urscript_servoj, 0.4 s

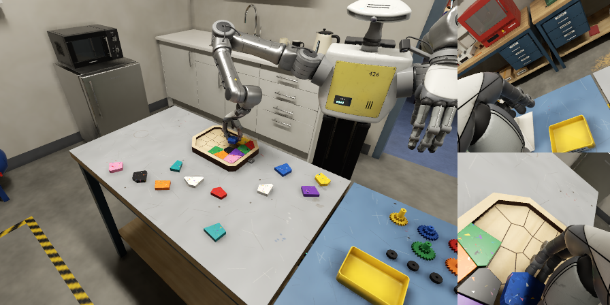R joints 81 102 -103 130 -106 86 -30, 347 -461 916, 4 16 -99, -24 -96 -17, 43, tips 14 20 134, 26 80 136, 7 80 135, -11 47 60. L joints 103 61 -68 119 80 -89 80, 616 117 1240, 0 0 -100, -100 0 0, 104, tips 9 10 133, 25 -112 135, 7 -113 135, -11 -113 131. Torso joints 705. Base. Camera 1261 -58 1543, -74 -34 -58, -42 91 0
servoj([1.4203, 1.7785, -1.7905, 2.2653, -1.8571, 1.4934, -0.5165]) # right
rq_move(149) # right
set_thumb([0.014, 0.020, 0.134]) # right
set_index([0.026, 0.080, 0.136]) # right
set_middle([0.007, 0.080, 0.135]) # right
set_ring([-0.011, 0.047, 0.060]) # right
servoj([1.7898, 1.0700, -1.1794, 2.0691, 1.4024, -1.5547, 1.4027]) # left
rq_move(0) # left
set_thumb([0.009, 0.010, 0.133]) # left
set_index([0.025, -0.112, 0.135]) # left
set_middle([0.007, -0.113, 0.135]) # left
set_ring([-0.011, -0.113, 0.131]) # left
set_torso([0.705])
set_base([0.000, 0.000, 0.0000])

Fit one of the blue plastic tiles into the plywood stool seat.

servoj([1.4455, 1.7619, -1.8641, 2.2682, -1.8975, 1.4477, -0.4773]) # right
rq_move(185) # right
set_thumb([0.013, 0.035, 0.132]) # right
set_index([0.025, 0.072, 0.134]) # right
set_middle([0.007, 0.073, 0.134]) # right
set_ring([-0.011, 0.046, 0.060]) # right
servoj([1.7897, 1.0697, -1.1796, 2.0681, 1.4022, -1.5545, 1.4021]) # left
set_base([0.000, 0.000, 0.0004])
